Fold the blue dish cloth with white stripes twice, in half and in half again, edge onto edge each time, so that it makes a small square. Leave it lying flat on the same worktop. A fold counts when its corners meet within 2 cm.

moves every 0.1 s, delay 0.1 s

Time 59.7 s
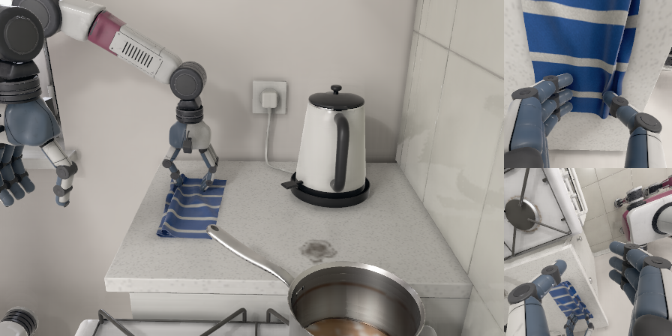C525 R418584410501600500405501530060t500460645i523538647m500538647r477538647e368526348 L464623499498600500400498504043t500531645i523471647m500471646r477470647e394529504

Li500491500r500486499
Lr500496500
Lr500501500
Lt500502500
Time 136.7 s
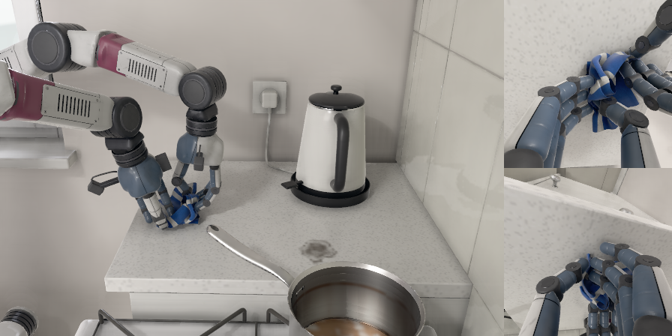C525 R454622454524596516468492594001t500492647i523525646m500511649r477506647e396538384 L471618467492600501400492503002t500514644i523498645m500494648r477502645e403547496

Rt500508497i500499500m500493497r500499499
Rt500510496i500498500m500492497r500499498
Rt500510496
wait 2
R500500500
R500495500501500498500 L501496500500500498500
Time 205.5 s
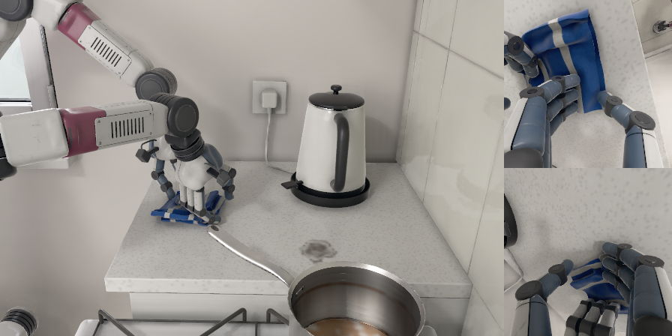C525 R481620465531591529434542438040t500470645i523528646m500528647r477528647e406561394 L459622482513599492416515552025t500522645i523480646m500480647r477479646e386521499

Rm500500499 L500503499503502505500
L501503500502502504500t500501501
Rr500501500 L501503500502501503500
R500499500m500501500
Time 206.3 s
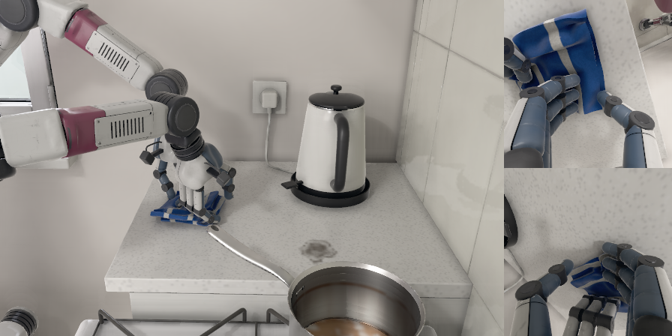C525 R481619464530591529433542439040t500470645i523528646m500528646r477528647e406561393 L459623482504600497417505555024t500522645i523480646m500480647r477480646e389525496

R498493495502502503500 L500501500
R497494495502502504500 L500501500501501501500
R497495495502502504500r500500501
R496496494502504505500 L500501500501500502500m500499500
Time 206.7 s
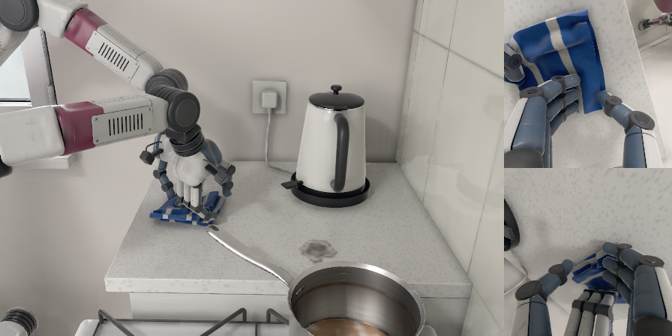C525 R480616462526592531429540442040t500470645i523528646m500528646r477528646e405560392 L459623482504600497417504556025t500522645i523480646m500480647r477480647e389525496

R494496493502506506500 L500500500502500502500t500501500
R492496493504508507500 L500500500502500503500
R490497493505511509500 L500500499503500504500t500500499
R489497492505513510500 L501500499503500505500t500499500e509510500
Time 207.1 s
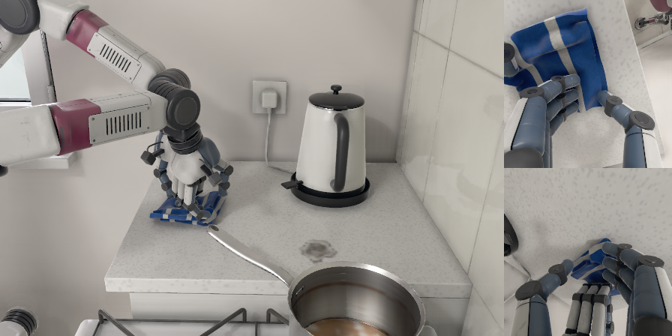C525 R477614460521592532421536450040t500470645i523528646m500528646r477528647e405559388 L459623482501600500417501556026t500523645i523480646m500479647r477480647e389526495

R488497492504514511500 L501500499504500506500t500499500
R488498492504514511500 L501500500504500506500
R488498492504514511500 L501499500504500506500
R489498493504513510500 L501500500503500505500e509511502
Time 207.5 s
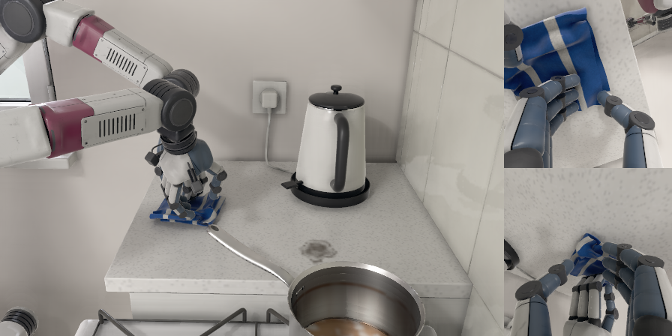C525 R472613457514592535408526470040t500470645i523528646m500528646r477528647e404557383 L459622481493600505417491556025t500522645i523480646m500479647r477480647e392530494

R491499495503511509500 L501500500502500504500r500500499
R493499497502508506500 L501500500502500503500e506507505
R496500497501505504500 L501501500502500502500e505506503
R498500499501502502500 Le503503502
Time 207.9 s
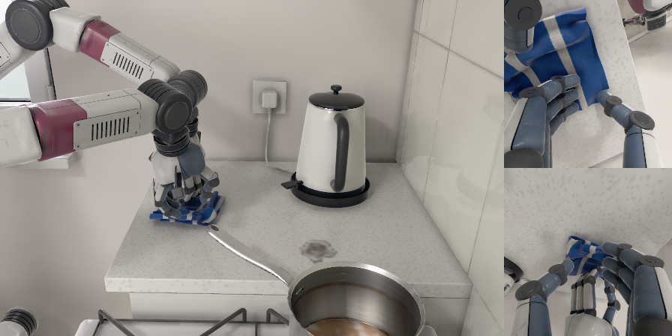C525 R468612454509592538402515486040t500470645i523528646m500528646r477528647e403556380 L459622481487599509418484555025t500522645i523480646m500479647r477480646e395534495

R499500500 L500500500r500500501
Li500499501
hold
R500500499500500501500t500496500i500504501m500504501r500504500 Lt500504500i500495500m500496500r500495500
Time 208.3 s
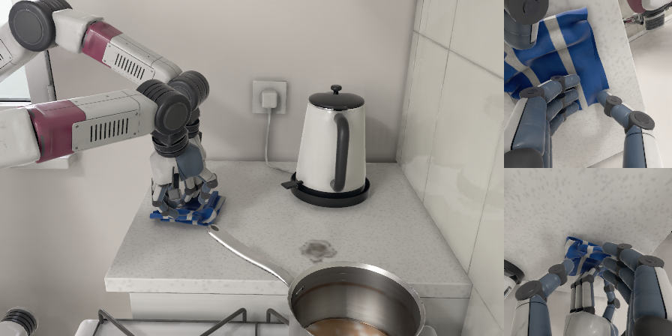C525 R467612454508592538402514488040t500470645i523528646m500528646r477528647e403557379 L459622481486599510418483555025t500522645i523480646m500479646r477480647e396535495

R499500497500501505500t500487500i500513501m500512501r500512500 L499501500499500500500t500506500i500493500m500494500r500492500
R498500494500501509500t500479500i500520500m500520500r500520500 L498501501498500498500i500493500r500492500
R497499493500502511500t500474500i500525500m500525500r500525500 L497501501497500497500i500494500m500496500r500493500
R496500494500504510500t500475500i500526499m500527499r500524499 L496500500497500496500
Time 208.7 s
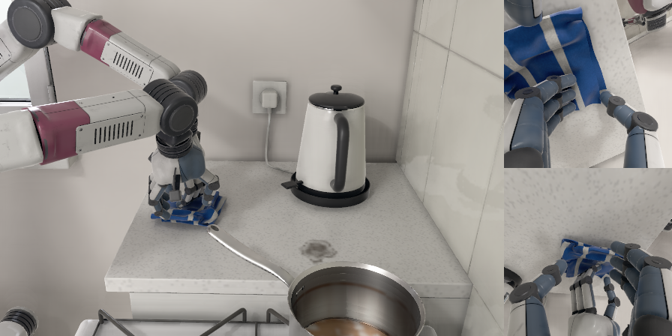C525 R467611453503592538401507489061t500461645i523539647m500539647r477539647e404558380 L459622482487599508418485555034t500526645i523475646m500475646r477475646e395533496

R495502497500506506500t500471499i500523500m500523500r500523500 L497501499496499494500r500496500
R495504500500506503500i500514500m500514500 L498502499495499493500
R495505503499506502500t500487499i500508500m500509500r500509500 L497502498495499492500i500501500r500499500
R496508505498506501500i500506499m500505499r500506499 L498502498495499492500
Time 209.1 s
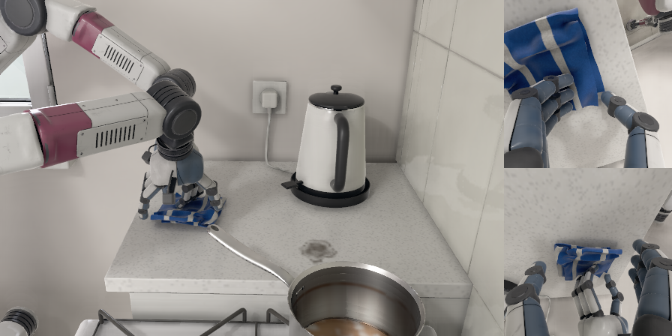C525 R464612451496592539400497498125t500427645i523569647m500570647r477569647e404558380 L457622481497600502417496555038t500528645i523471646m500473646r477471646e392528498

R496510506497506501500 L499501499495499492500i500502500m500501500r500501500
R497511507497505501500i500502500 L499501501495500492500r500502500
R499511509497503501500 L499500501495500493500r500503500
R499512508496502501500 L499500501496500494500
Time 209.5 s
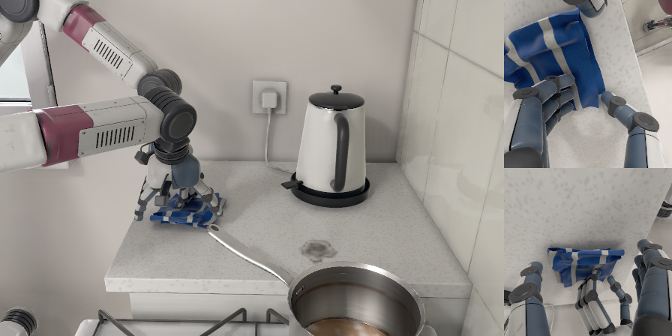C525 R463616454498594535400495506126t500424645i523574646m500574646r477574647e404558381 L457623481509599494417510554037t500528645i523473646m500473646r477472646e388522501

R499511508496501500500 L499501501497500495500
R500509507497501500500 L500501500498500497500
R500507506498501500500 Lt500501500
R500506505498500500500 L500502500499500499500
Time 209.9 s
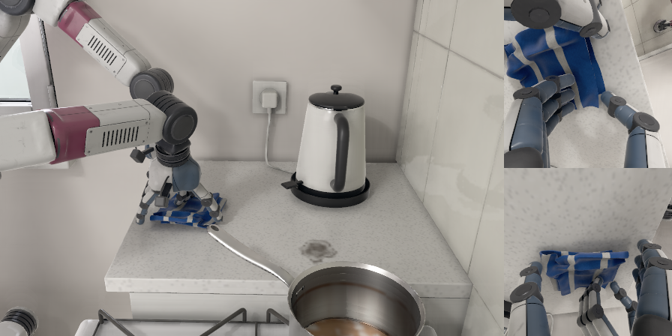C525 R463620457498595531400495508126t500424645i523574647m500574646r477574647e405559386 L457622481514599491417517554037t500528645i523473646m500473646r477473646e386520504

R500505505498500500500
R500504505
R500503503499500500500
R500502502
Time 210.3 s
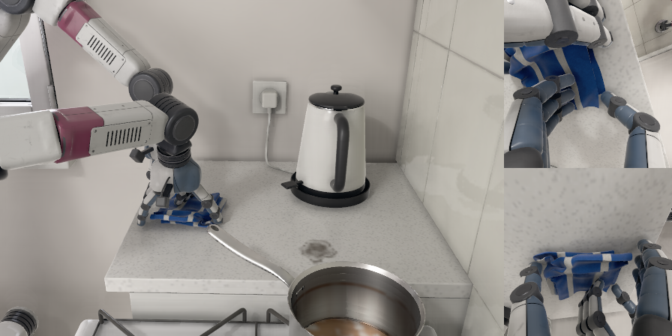C525 R463623459498596528400495508126t500424645i523574647m500574646r477574647e405560389 L457622481515598490417518553036t500528644i523473646m500473646r477473646e385519505

hold
Lt500502501
hold
Rt500501500
R501501500t500505500i500496500m500495500r500496500
R505501499500498501500t500513500i500488500m500487500r500488500 Lt500502501
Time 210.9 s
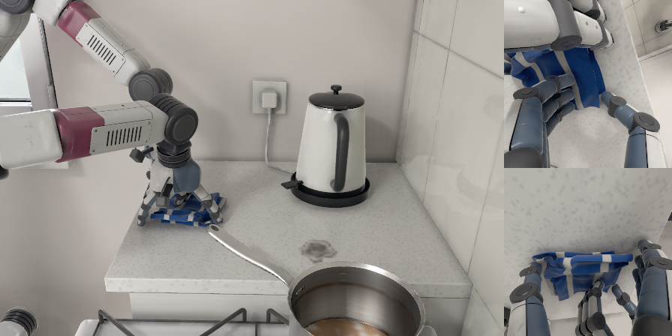C525 R462623460498596528400495508126t500424645i523574647m500573646r477574647e405560390 L457622481515598490418518553037t500528645i523473646m500473646r477473646e385519505

R509500498500497502500t500512500m500488500r500488500
R511501498500497502500t500512500i500490499m500490500r500489499
R509502498500497501500t500510501i500497500r500496500 Lt500502501
R505502499500498501500t500506500i500496500r500497500
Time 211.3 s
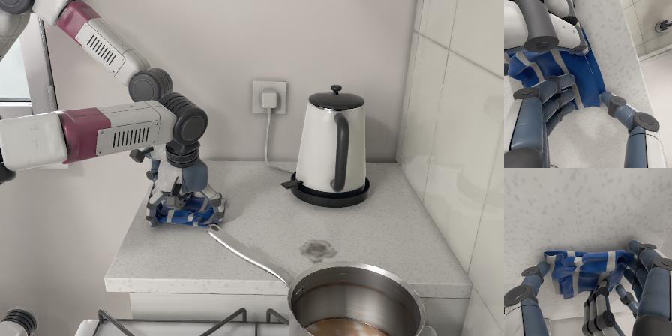C525 R466622459496596528400494505105t500437645i523560647m500559647r477559647e406562393 L457622481515598490418518553036t500528645i523473646m500473646r477473646e385519505

Rt500501501m500497500r500497500
Rt500513503i500490501m500490501r500489501
Rt500526502i500483501m500482501r500482501 Lt500503501
Rt500526500i500484500m500484500r500484500
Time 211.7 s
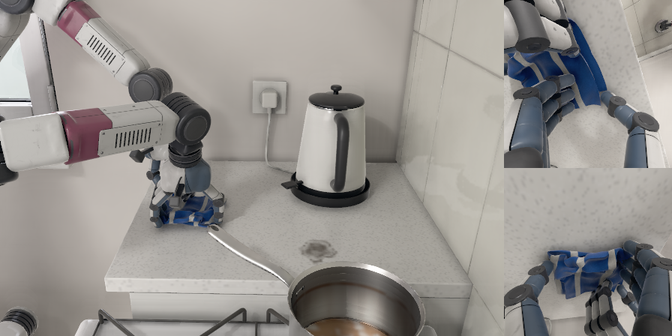C525 R467622458496596528400494504097t500441646i523556647m500555647r477555647e406562394 L457622481515598490418518554036t500528645i523473646m500473646r477473646e385519505

Rt500518499i500490499r500491499
Rt500507498i500495499r500496499
Ri500495499m500496499r500497499
R501503500t500500499i500495500r500497500
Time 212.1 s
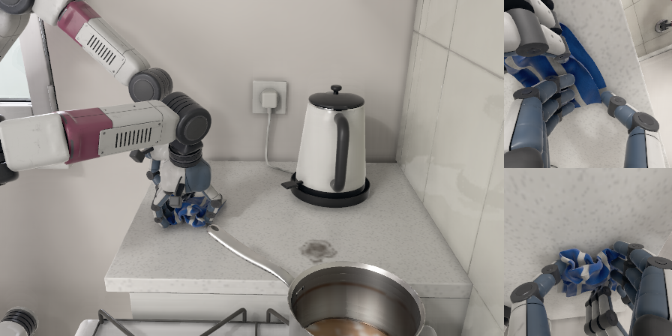C525 R467622459495596528400494503063t500460646i523543647m500540647r477539647e406562394 L457622481515598490418518553037t500528645i523473646m500473646r477473646e385519505

R500502500t500497499i500498500m500500501r500500501
R499502500t500488500i500508501m500512501r500511501
R498501500t500480500i500518500m500521500r500521500 Lt500504501
R498501500t500480500m500522499r500522499
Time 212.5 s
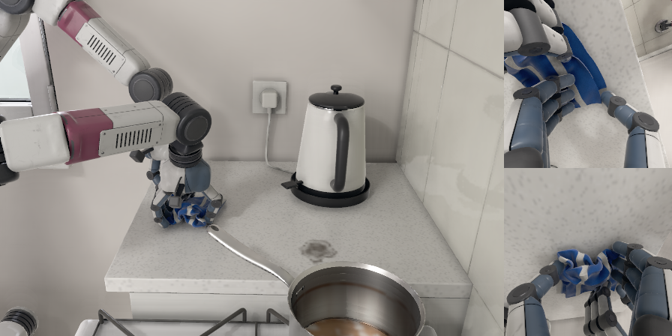C525 R466622459494596528400493503073t500454646i523544647m500544648r477544648e406562394 L457622481515598490418518553037t500528645i523473646m500473646r477473646e385519505

R499501500t500481499i500517499r500515499
Rt500484497i500508499
Rt500488497i500504500
Rt500496499
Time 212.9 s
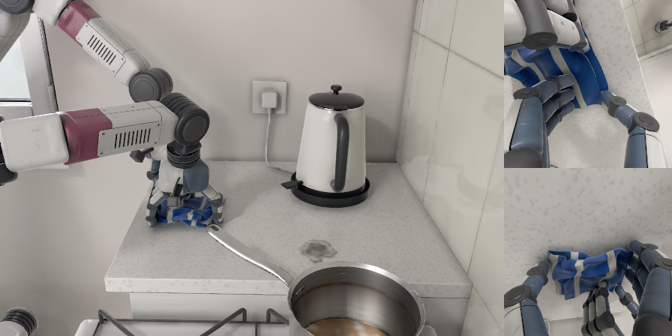C525 R466623459495596528400494503112t500433645i523563646m500562647r477562647e406562393 L457622481515598490418518553037t500528645i523473646m500473646r477473646e385519505

Rt500502501
Rt500504501i500499500
Rt500504501 Lt500502500
R499498499 L500500501t500491500i500508500m500509500r500508500
R497495497 L499497502t500496499i500501500m500501500r500501500
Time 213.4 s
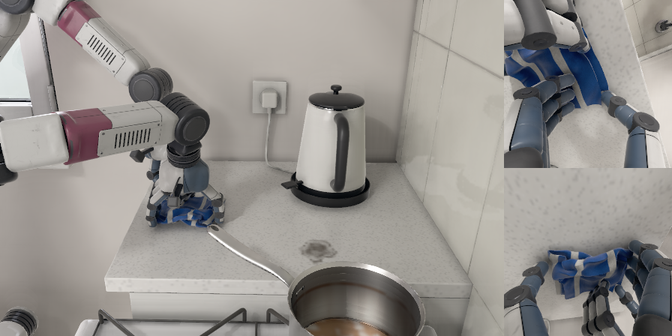C525 R466622459495596528400493503111t500434645i523563647m500563646r477563647e406562393 L457622481515598490418518553037t500528645i523474646m500474646r477474646e385519505

R497492495500499500500 L499493502t500487496i500506499m500506499r500506499
R498490494 L498491501t500477491i500511497m500511497r500511497
R503486492502496497500 L498490500500499500500t500498501i500503501m500503501r500503501
R507483490504492493500 L498490498499498500500t500502503i500502501m500502501r500502501
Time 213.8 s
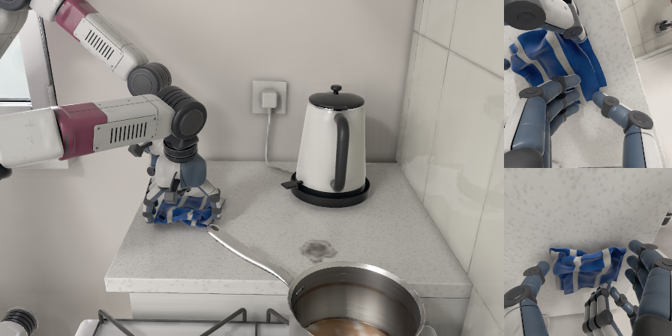C525 R465618456495596528400494502110t500435645i523563647m500563646r477563647e406560391 L456619481516598490417519553011t500512641i523483645m500483645r477483645e384518506

R508483491505490492500 L498491497499498500500t500504503i500499501m500499501r500499501
R507486494504491493500 L498493498500498500500t500490497i500506498m500506498r500506498
R505492496502494496500 L499496499t500502501i500502500m500502500r500502500
R503497498501497498500 Lt500497499i500502500m500503500r500502500
